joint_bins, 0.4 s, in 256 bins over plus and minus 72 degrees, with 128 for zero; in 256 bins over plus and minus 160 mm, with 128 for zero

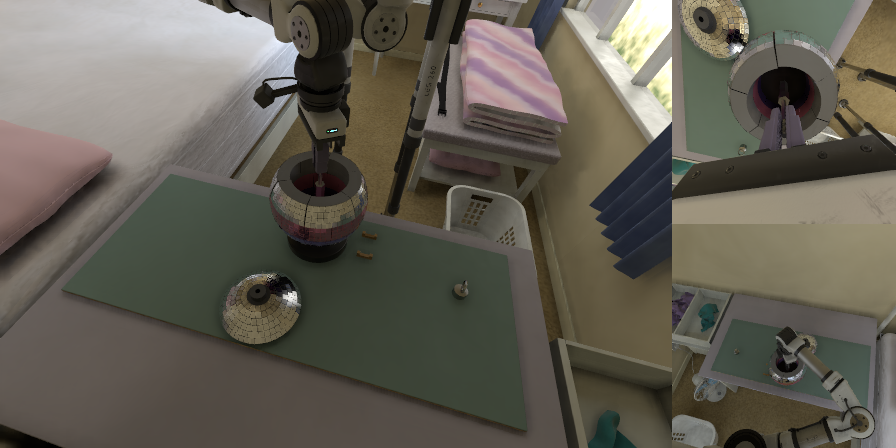R joints 67 102 -81 123 -74 91 112, 630 -24 235, -2 2 -100, -82 -57 1, 7. Torso joints 642. Base. Camera 1069 98 604, -63 -12 -76, -26 96 7

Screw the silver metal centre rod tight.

129 130 127 129 129 125 148 11 128 128 128 128
